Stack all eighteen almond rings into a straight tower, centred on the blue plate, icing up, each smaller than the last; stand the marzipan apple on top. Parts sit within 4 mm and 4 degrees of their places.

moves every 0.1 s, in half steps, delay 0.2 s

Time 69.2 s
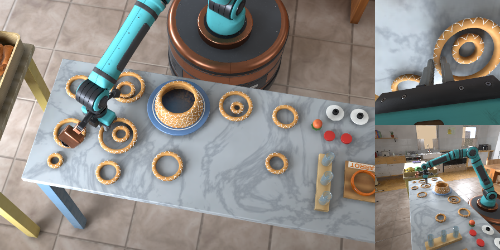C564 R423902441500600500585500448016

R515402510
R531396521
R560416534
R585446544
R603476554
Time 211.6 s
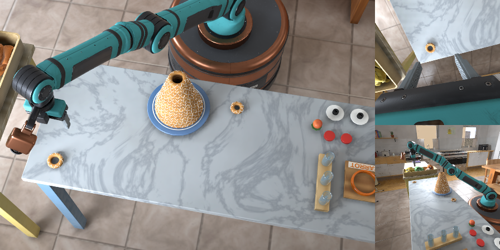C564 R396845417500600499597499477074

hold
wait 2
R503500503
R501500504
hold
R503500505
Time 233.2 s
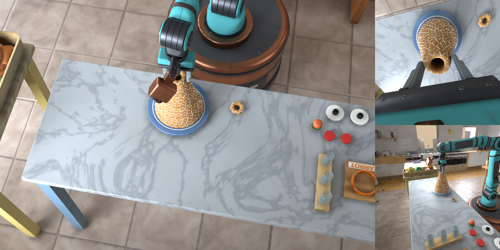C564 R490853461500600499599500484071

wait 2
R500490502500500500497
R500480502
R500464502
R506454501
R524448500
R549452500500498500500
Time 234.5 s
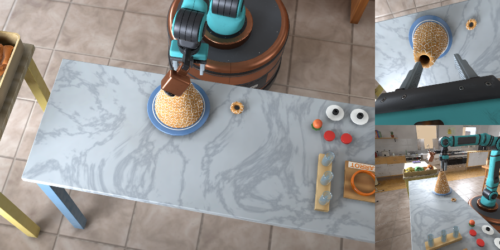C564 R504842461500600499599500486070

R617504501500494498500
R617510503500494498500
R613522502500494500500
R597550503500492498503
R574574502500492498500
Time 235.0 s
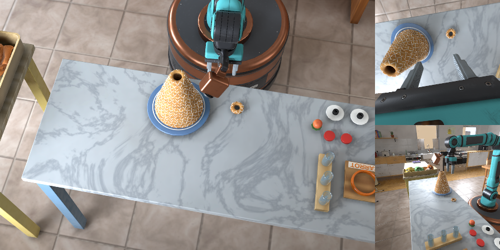C564 R531844460499600499600500492068

R542596501500494498497
R518606501500494498500
R504612502500496498496
R498614502
R498614502
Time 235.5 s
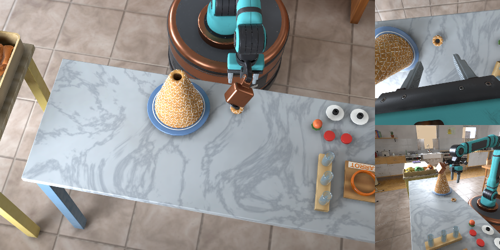C564 R543862460500600500600500497066

R498614502498500500500
R498602502
R498588502
R498570502
R500558502
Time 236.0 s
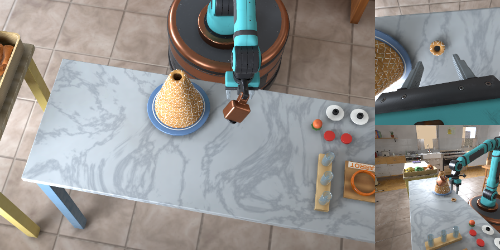C564 R543888460500600499600500498066

R500542502
R500528500
R500514500
hold
hold
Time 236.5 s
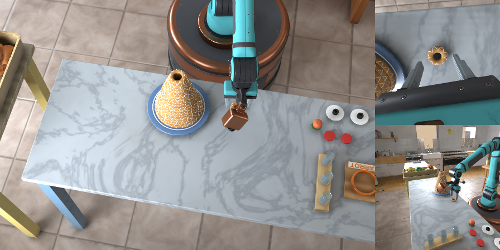C564 R543899460500600499600500498066

hold
R498498504
R498502504
R498506506
R498510506
R498512506
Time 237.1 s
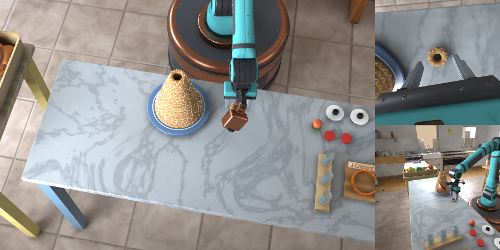C564 R543900460500600499600500498066

R498512502
R500512500
R500510500
R500510502
R500510502
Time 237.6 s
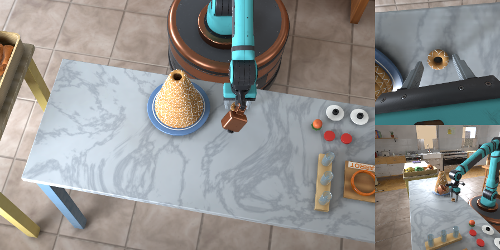C564 R543904461500600499600500498066

R500512502
hold
hold
hold
R500498500500500500497
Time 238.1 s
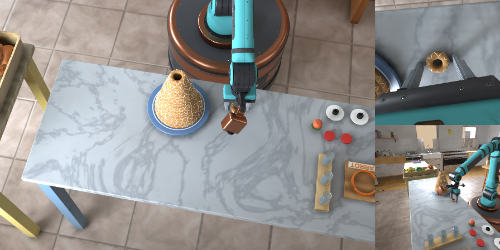C564 R543906461500600499600500498066

hold
R500498500500500500497
R498496502500500500497
R498496504500500500497
R498498502500500500497
R500498502500500500497
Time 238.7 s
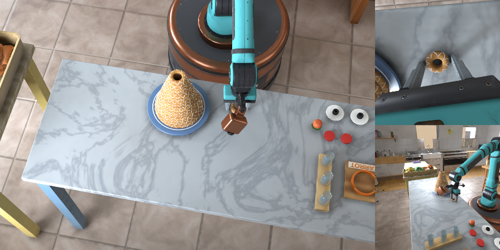C564 R543906460500600500600500498058

R500498502500500500497
R500496502500500500497
R500496502500500500497
R500498502500500500497
R500498502500500500497
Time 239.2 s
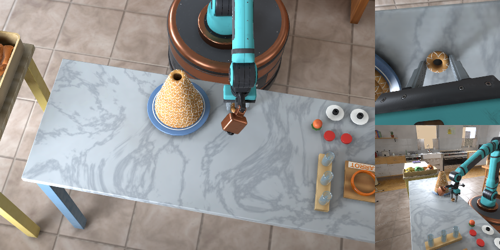C564 R543906460500600500600500498051

R498498502498500500497
hold
R498498502500500500497
R500498502500500500497
R500498502500500500497
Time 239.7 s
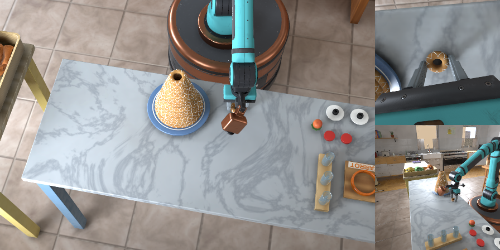C564 R543906461500600499600500498049

hold
hold
R500490502
R500480502
R500464502
R498450502
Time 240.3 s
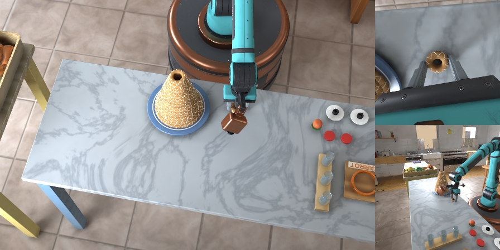C564 R543905461500600499600500498049

R498432502
R498418502
R500402502
R500390502
R500384500
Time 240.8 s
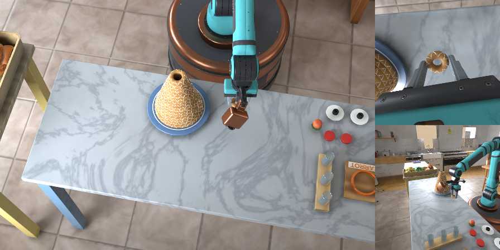C564 R543890461500600499600500498049

R498382500
R496380500
R496378502
R496380502500502500500
R492384502500506500500
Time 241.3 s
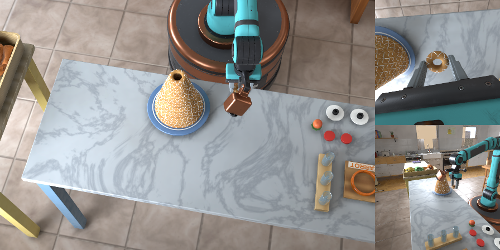C564 R543867460500600499600500498049

R470396501500508500500
R440412501500508500500
R410444503500508500500
R392472504500508500500
R382492506502508500500
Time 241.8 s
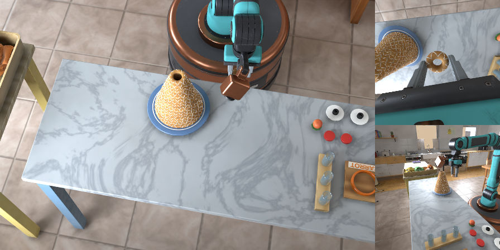C564 R536843460500600499600500493049

R378498504500508500500
R376500503500508502500
R379502502500508502500
R391502502500506502500
R407504501
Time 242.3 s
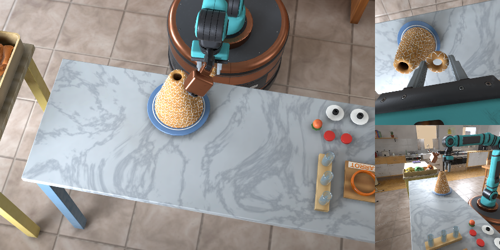C564 R510842461500600499599499487049

R426504503500502502500
R441508501
R462512502
R480516501
R494516501
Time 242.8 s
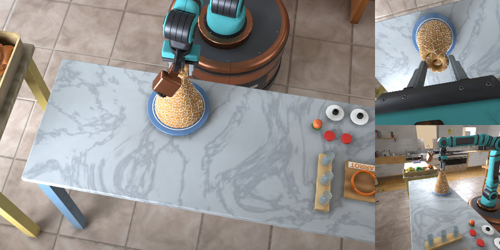C564 R490844461500600500599500484049

R500512500
R502508500
R500504502
R500502502
hold
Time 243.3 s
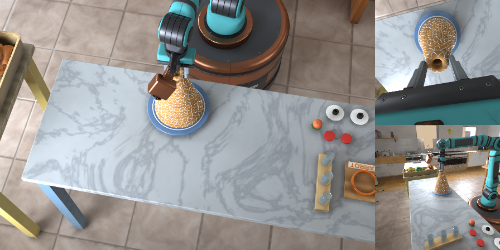C564 R490847460500600500599500484049

hold
hold
R500502502
R501504504
R501506504
R501506504
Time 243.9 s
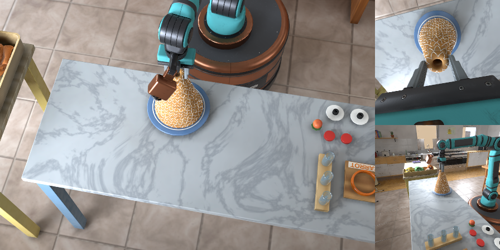C564 R489848461500600500599500484049

R502506502
hold
R502500500
R500498502
hold
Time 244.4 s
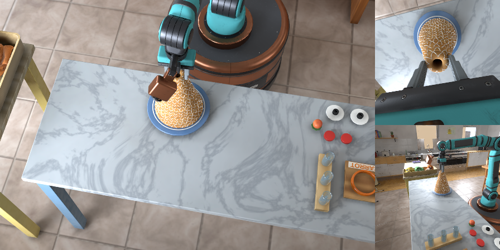C564 R490849461500600500599500484049

hold
hold
hold
hold
R500498502500500500514
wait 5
R500488500
R500478500
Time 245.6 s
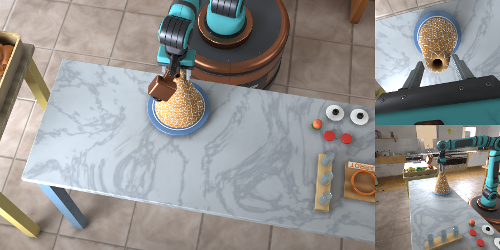C564 R490849461500600500599500484063

R502464500
R506456501
R526450498
R550454496500502500500
R582470491500506500500
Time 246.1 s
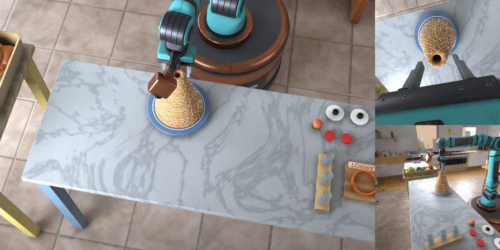C564 R492841460500600500599500484063

R606484488500512500500
R617498485500518500500
R622502486498522500500
R618502485498522498500
R616500485499522498500
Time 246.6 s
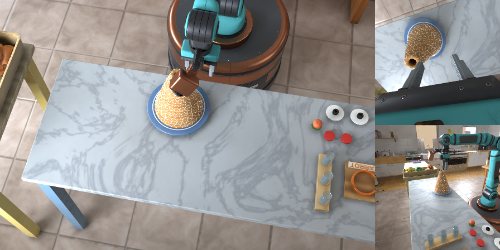C564 R513839457499600500597501475063

R619500484499522498500
R621504481499522498500
R621506481499522498500
R620508481499522498500
R620514483500522500500
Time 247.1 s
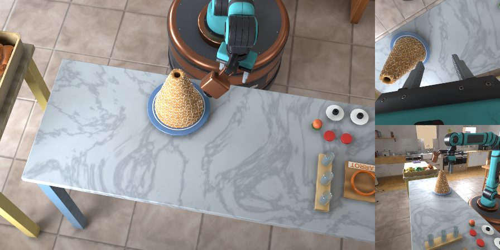C564 R542840452499600499590500457063

R621518485500522500500
R617526485502522499500
R615530482501524497500
R613534483499524498500
R613534486499522498500
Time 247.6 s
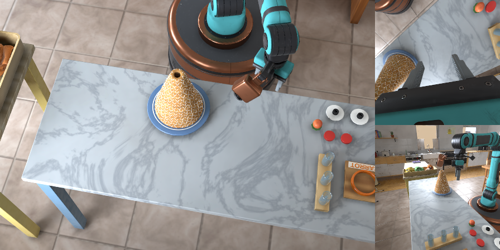C564 R566845449499600500582501443063

R603532489499520498500
R590530490500518497500
R571526490499514498500
R557522491500512500500
R540512495500508500500
